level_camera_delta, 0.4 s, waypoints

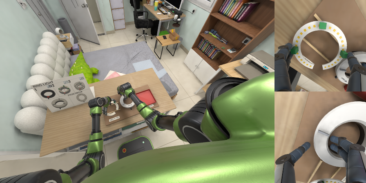R -145 861 476, 1 100 0, 77 -1 -64, 50, tips 0 -34 145, 12 33 147, -12 33 147. L -252 823 339, 0 100 0, 48 0 88, 126, tips 0 77 144, 12 -76 145, -12 -77 145. Base. Camera 1704, 0 85 53, 100 0 0

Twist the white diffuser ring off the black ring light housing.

R500500500500500500501t500500500i500500500m500500500 L541444340499501500495t500492503i500505502m500506502 B500500500
